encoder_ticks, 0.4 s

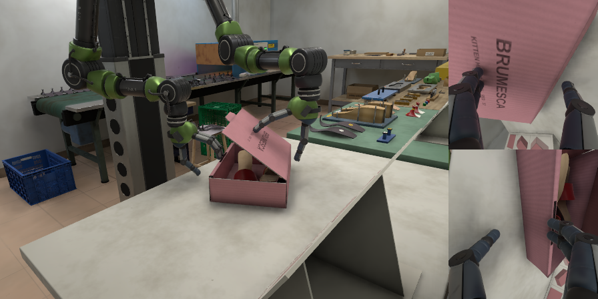R joints -12 -27 115 0 -89 -10, 362 -146 857, 59 23 -78, 72 29 63, 78, tips 0 -48 146, 12 47 146, -12 47 147. L joints -22 31 61 0 -87 -126, 549 -46 925, -48 -37 -80, 70 39 -60, 126, tips 0 75 146, 12 -72 147, -12 -74 147. Torso joints 734. Base. Camera 924 -817 1213, -56 76 -34, 81 58 -4
1909,1745,3354,2044,1035,1939,78,0,-48,146,12,47,146,-12,47,147,1798,2397,2742,2045,1061,617,126,0,75,146,12,-72,147,-12,-74,147,734,0,0,2048

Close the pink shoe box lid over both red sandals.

1909,1755,3344,2044,1024,1940,75,0,-48,146,12,45,147,-12,45,147,1782,2396,2744,2023,1068,615,126,0,75,145,12,-73,148,-12,-74,147,734,0,0,2048
